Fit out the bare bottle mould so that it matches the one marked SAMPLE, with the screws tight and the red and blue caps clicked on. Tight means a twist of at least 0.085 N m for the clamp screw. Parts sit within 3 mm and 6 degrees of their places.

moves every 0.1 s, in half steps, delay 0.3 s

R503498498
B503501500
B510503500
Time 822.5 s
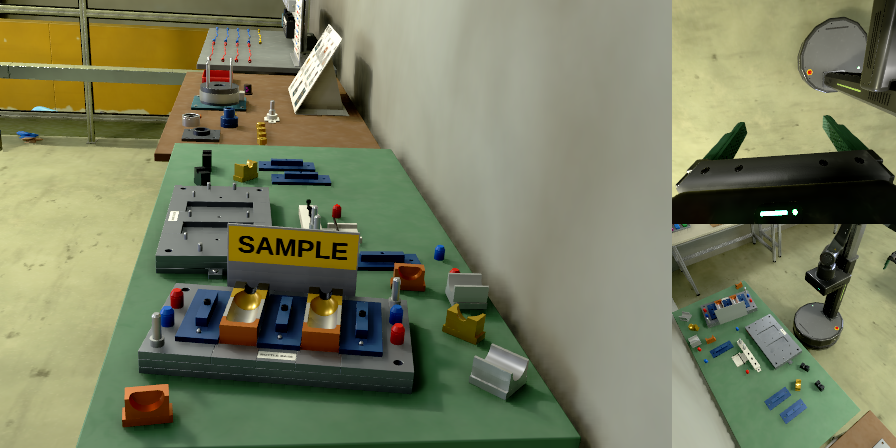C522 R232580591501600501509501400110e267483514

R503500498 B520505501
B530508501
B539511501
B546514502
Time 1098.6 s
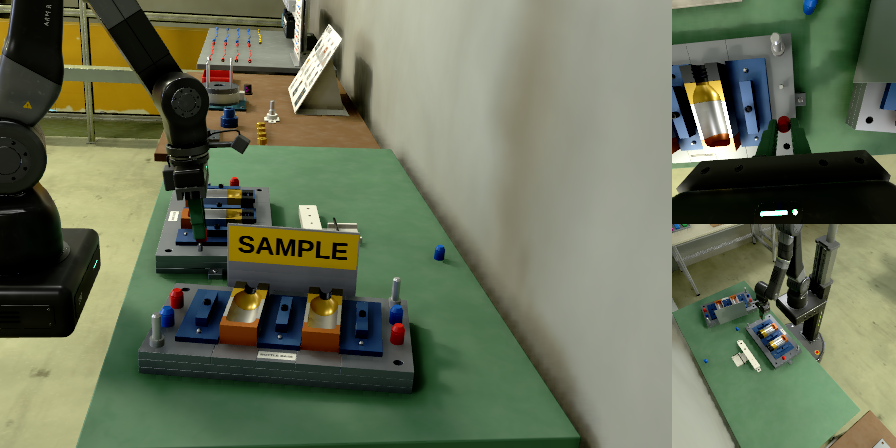C522 R447623537513599502511501401018e399482537

R500510500
R500512500
R500514500
R498514501
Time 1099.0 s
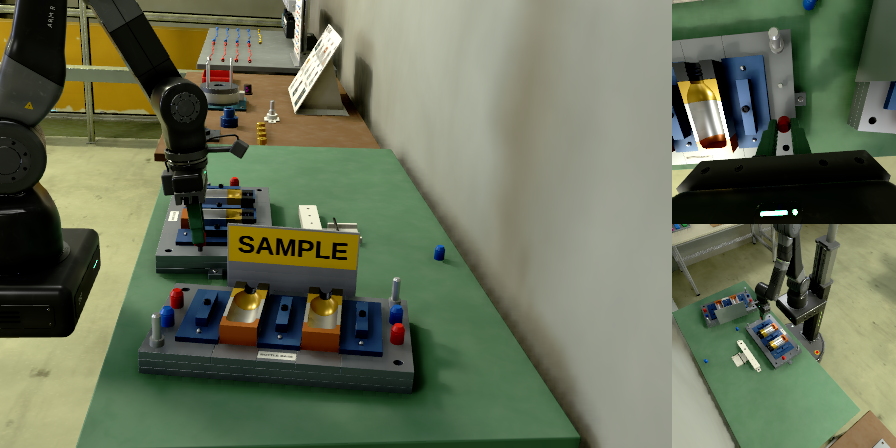C522 R446625536513599502511501401018e401483538

R498512501
R500510500
hold
hold
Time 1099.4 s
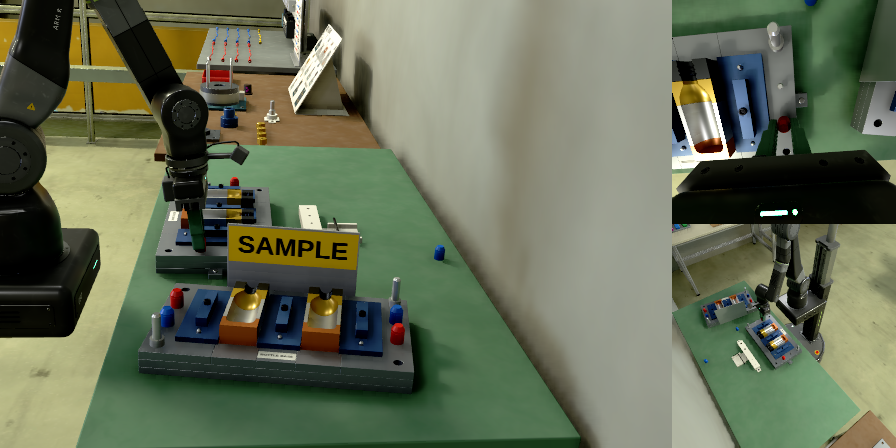C522 R447628536513599502511501401018e405484540

R499506498
R499502498
R499500498
R499498498
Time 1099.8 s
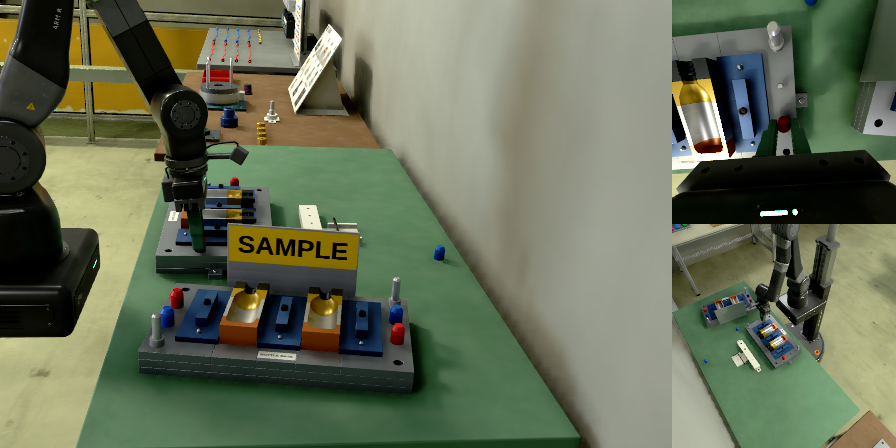C522 R446628536513599502511501401018e405484540

hold
hold
R499496498500500500514
R500496500500500500513
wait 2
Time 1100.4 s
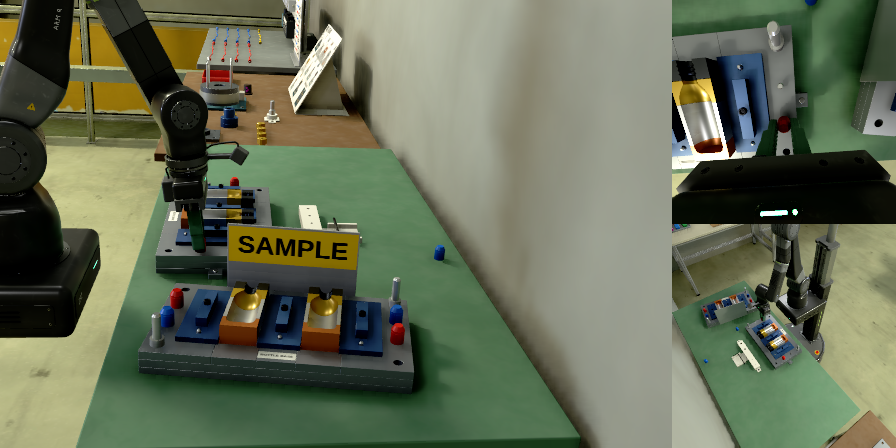C522 R447628536513599502511501401018e405484539

hold
hold
hold
hold
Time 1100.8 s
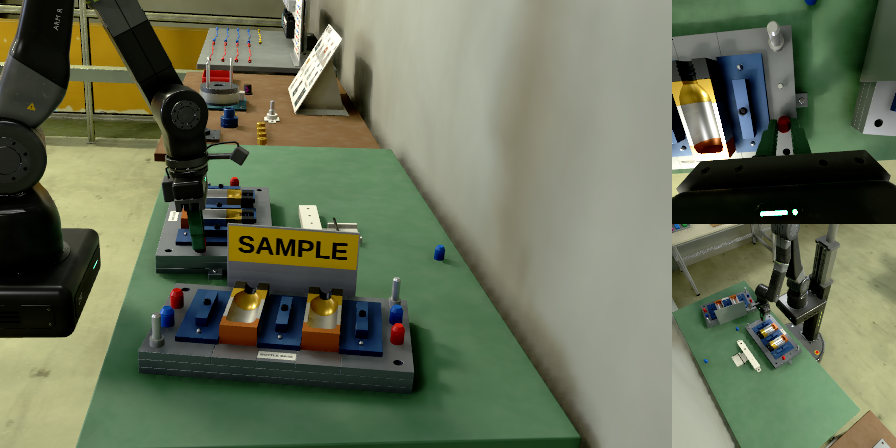C522 R447628536512599502511501401018e405484539

R499490498500500500506
R501472497
R513458495499500503500
R539450492
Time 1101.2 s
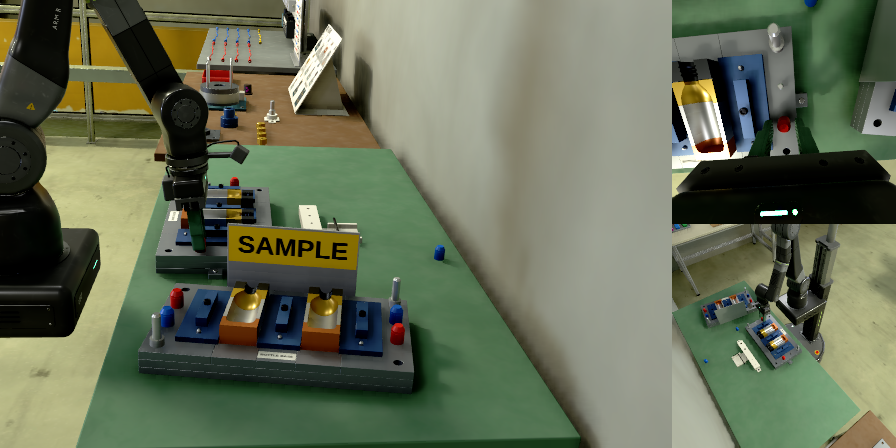C522 R447626536513599502511501401031e403484539

R567454485500500504500
R590462480499500507500
R602476477499500510500
R607492479499500510500
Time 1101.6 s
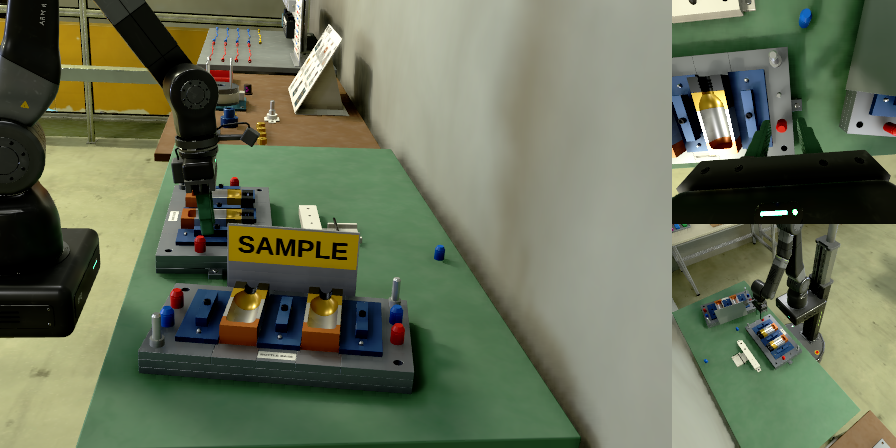C522 R452618535511599502511501401037e397482536

R603516479498500508500
R593538482498500505500
R575552486500500504500
R554556490499500503500
